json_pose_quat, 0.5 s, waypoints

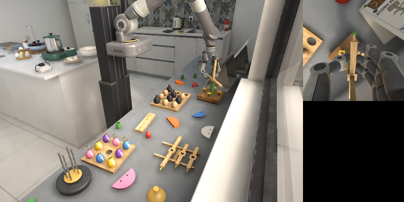R 551 262 950, 7 1 -100, 77 64 6, 10, tips 0 -19 176, 30 15 178, 0 15 178, -30 15 178. Base. Camera 840 -1043 1451, -45 76 -48, 87 49 -3
{"arm": {"position": [0.551, 0.262, 0.950], "rotation": [0.028, 0.424, 0.905, 0.019], "gripper": 0.010, "thumb": [0.000, -0.019, 0.176], "index": [0.030, 0.015, 0.178], "middle": [0.000, 0.015, 0.178], "ring": [-0.030, 0.015, 0.178]}, "base": [0.000, 0.000, 0.000]}

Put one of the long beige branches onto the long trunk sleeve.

{"arm": {"position": [0.550, 0.262, 0.940], "rotation": [0.027, 0.424, 0.905, 0.020], "gripper": 0.000, "thumb": [0.000, -0.007, 0.171], "index": [0.030, 0.010, 0.176], "middle": [0.000, 0.006, 0.174], "ring": [-0.030, 0.010, 0.177]}}
